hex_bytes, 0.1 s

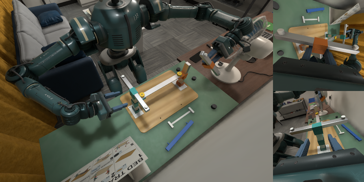R -90 485 276, 78 37 49, 53 0 -84, 62. L 342 461 465, -64 65 -41, -70 -72 -5, 38. Base. Camera 697, -3 83 55, 100 4 0

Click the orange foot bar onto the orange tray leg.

8008008008008008006F27E38567FB7CA8128E1FEB800800800
